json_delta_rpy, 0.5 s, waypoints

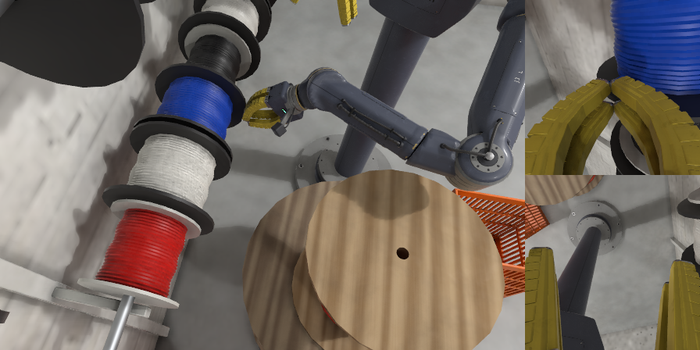R 351 -101 1187, 0 0 -100, 12 -99 0, 110. L 586 -131 981, 41 -67 -62, 32 -53 79, 0. Camera 989 298 1719, -35 -33 -88, -68 73 0

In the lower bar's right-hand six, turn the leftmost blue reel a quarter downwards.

{"right": {"position": {"x": 0.5, "y": -0.3, "z": -0.1}}, "left": {"position": {"x": 3.0, "y": -2.9, "z": -9.5}, "rotation": {"roll": 0.1, "pitch": 0.0, "yaw": 0.4}}}
